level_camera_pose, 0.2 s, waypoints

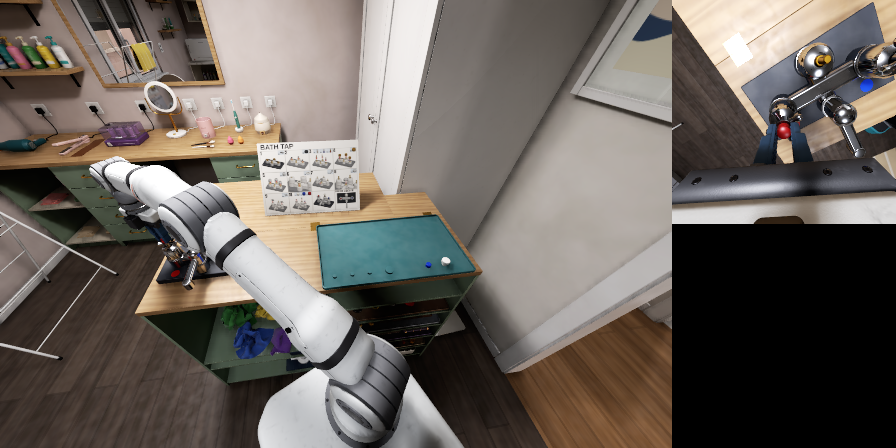R -538 513 494, 1 100 0, 96 -1 -29, 17. Base. Head -31 43. Camera 657, 0 68 74, 100 0 0
R365628374501600500596499471017 B500500500 E500500

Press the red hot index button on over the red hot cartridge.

R365630374501600500596499471009 E501500
